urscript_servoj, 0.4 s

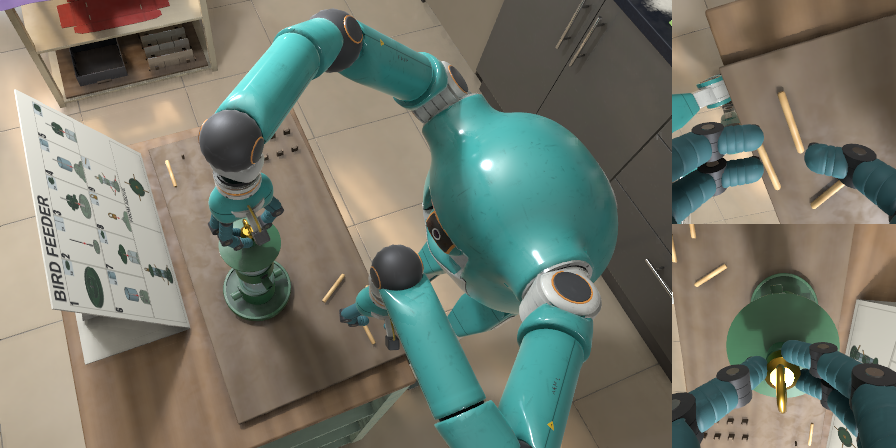R joints 159 37 -105 54 135 -103 40, 532 -29 262, -1 1 -100, 99 12 -1, 12, tips 0 -19 145, 12 7 146, -12 14 146. L joints 125 69 -67 129 -65 94 72, 360 126 85, 0 0 -100, 95 -30 0, 24, tips 0 21 130, 12 -20 130, -12 -20 131. Torso joints 380. Base. Camera 597 357 1019, -23 -41 -88, -93 37 7
servoj([2.7727, 0.6516, -1.8340, 0.9504, 2.3600, -1.7937, 0.7018]) # right
rq_move(230) # right
set_thumb([0.000, -0.019, 0.145]) # right
set_index([0.012, 0.007, 0.146]) # right
set_middle([-0.012, 0.014, 0.146]) # right
servoj([2.1776, 1.2101, -1.1607, 2.2462, -1.1367, 1.6471, 1.2601]) # left
rq_move(206) # left
set_thumb([0.000, 0.021, 0.130]) # left
set_index([0.012, -0.020, 0.130]) # left
set_middle([-0.012, -0.020, 0.131]) # left
set_torso([0.380])
set_base([0.000, 0.000, 0.0000])

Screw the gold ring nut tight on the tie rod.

servoj([2.8168, 0.6372, -1.9523, 0.9402, 2.4446, -1.7624, 1.6082]) # right
rq_move(255) # right
set_thumb([0.000, -0.005, 0.140]) # right
set_index([0.012, -0.001, 0.143]) # right
set_middle([-0.012, 0.002, 0.142]) # right
servoj([2.1769, 1.2090, -1.1617, 2.2461, -1.1377, 1.6464, 1.2607]) # left
set_middle([-0.012, -0.020, 0.130]) # left
set_base([0.000, 0.000, -0.0002])
